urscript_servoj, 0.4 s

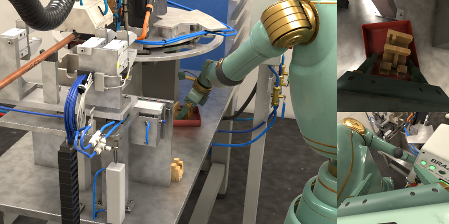R joints 100 42 -40 139 -89 86 -14, 281 -44 568, 0 76 -65, 100 6 6, 110. L joints 55 1 -47 38 24 -78 -79, 644 183 29, 37 33 -87, 66 -75 0, 82. Torso joints 264. Camera -959 1200 904, 78 -46 -42, -50 -87 3
servoj([1.7401, 0.7335, -0.7053, 2.4187, -1.5520, 1.5077, -0.2488]) # right
rq_move(0) # right
servoj([0.9608, 0.0115, -0.8136, 0.6638, 0.4204, -1.3603, -1.3786]) # left
rq_move(65) # left
set_torso([0.264])

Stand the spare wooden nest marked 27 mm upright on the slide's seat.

servoj([0.9000, 0.0484, -0.7685, 0.8796, 0.4523, -1.5461, -1.3252]) # left
